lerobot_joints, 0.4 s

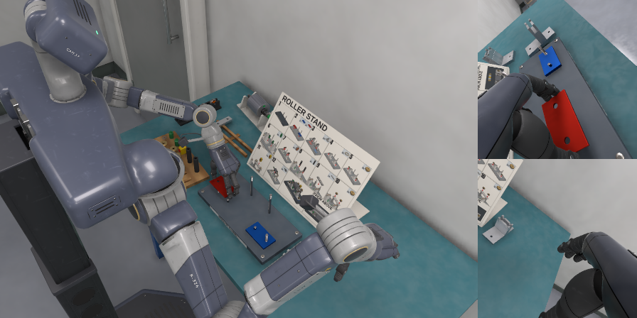R joints 89 62 -36 96 69 -104 -17, 363 -519 368, 0 0 -100, 100 0 0, 96, tips 15 -12 123, 21 106 124, 4 106 125, -13 107 122, -28 104 102. L joints 42 52 -97 87 83 -56 -50, 402 24 80, -5 -2 -100, -1 100 -2, 84, tips 15 0 124, 23 -100 126, 6 -99 125, -11 -43 56, -22 -42 51. Torso joints 735. Base. Camera -109 -733 1130, 42 56 -71, 79 -61 0
{"right_j1.pos": 89.4, "right_j2.pos": 62.3, "right_j3.pos": -36.3, "right_j4.pos": 95.9, "right_j5.pos": 68.5, "right_j6.pos": -104.4, "right_j7.pos": -16.6, "right_grip.pos": 100, "right_thumb_x.pos": 15.0, "right_thumb_y.pos": -12.0, "right_thumb_z.pos": 123.1, "right_index_x.pos": 21.1, "right_index_y.pos": 105.6, "right_index_z.pos": 124.2, "right_middle_x.pos": 4.0, "right_middle_y.pos": 106.2, "right_middle_z.pos": 125.3, "right_ring_x.pos": -12.5, "right_ring_y.pos": 106.7, "right_ring_z.pos": 121.6, "right_little_x.pos": -28.1, "right_little_y.pos": 104.4, "right_little_z.pos": 102.2, "left_j1.pos": 41.6, "left_j2.pos": 52.1, "left_j3.pos": -97.4, "left_j4.pos": 86.6, "left_j5.pos": 82.8, "left_j6.pos": -55.9, "left_j7.pos": -49.7, "left_grip.pos": 88, "left_thumb_x.pos": 14.7, "left_thumb_y.pos": 0.2, "left_thumb_z.pos": 124.4, "left_index_x.pos": 23.3, "left_index_y.pos": -99.6, "left_index_z.pos": 126.1, "left_middle_x.pos": 6.1, "left_middle_y.pos": -98.6, "left_middle_z.pos": 125.1, "left_ring_x.pos": -10.5, "left_ring_y.pos": -43.3, "left_ring_z.pos": 55.6, "left_little_x.pos": -22.1, "left_little_y.pos": -41.9, "left_little_z.pos": 51.0, "t1.pos": 734.7, "forward.pos": 0.0, "left.pos": 0.0, "turn_left.pos": 0.0}

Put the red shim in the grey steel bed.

{"right_j1.pos": 89.4, "right_j2.pos": 62.2, "right_j3.pos": -36.4, "right_j4.pos": 95.9, "right_j5.pos": 68.5, "right_j6.pos": -104.3, "right_j7.pos": -16.6, "right_grip.pos": 100, "right_thumb_x.pos": 14.9, "right_thumb_y.pos": -11.9, "right_thumb_z.pos": 123.1, "right_index_x.pos": 21.1, "right_index_y.pos": 105.6, "right_index_z.pos": 124.3, "right_middle_x.pos": 3.9, "right_middle_y.pos": 106.2, "right_middle_z.pos": 125.3, "right_ring_x.pos": -12.6, "right_ring_y.pos": 106.7, "right_ring_z.pos": 121.6, "right_little_x.pos": -28.2, "right_little_y.pos": 104.3, "right_little_z.pos": 102.2, "left_j1.pos": 43.2, "left_j2.pos": 50.9, "left_j3.pos": -100.9, "left_j4.pos": 87.7, "left_j5.pos": 78.4, "left_j6.pos": -51.7, "left_j7.pos": -50.1, "left_grip.pos": 72, "left_thumb_x.pos": 14.5, "left_thumb_y.pos": -16.5, "left_thumb_z.pos": 124.8, "left_index_x.pos": 22.7, "left_index_y.pos": -95.2, "left_index_z.pos": 127.5, "left_middle_x.pos": 6.1, "left_middle_y.pos": -89.0, "left_middle_z.pos": 125.2, "left_ring_x.pos": -10.8, "left_ring_y.pos": -43.6, "left_ring_z.pos": 55.3, "left_little_x.pos": -21.7, "left_little_y.pos": -41.9, "left_little_z.pos": 51.0, "t1.pos": 735.0, "forward.pos": -0.1, "left.pos": 0.2, "turn_left.pos": 0.0}
